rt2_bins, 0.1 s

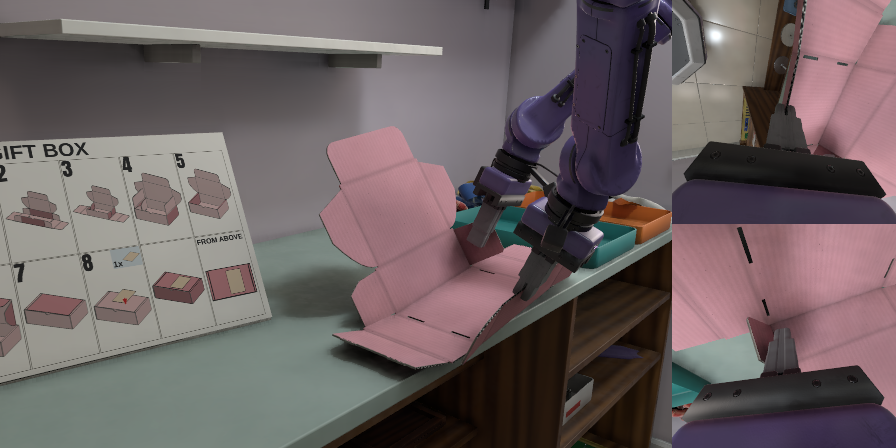R 570 -79 892, 33 14 -93, -3 99 13, 0. L 414 58 875, 42 -9 -90, 91 6 41, 2. Base. Camera 50 878 1166, 64 -73 -23, -75 -67 2

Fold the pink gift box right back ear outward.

0 128 120 129 128 128 128 255 128 128 128 128 128 128 255 128 128 128
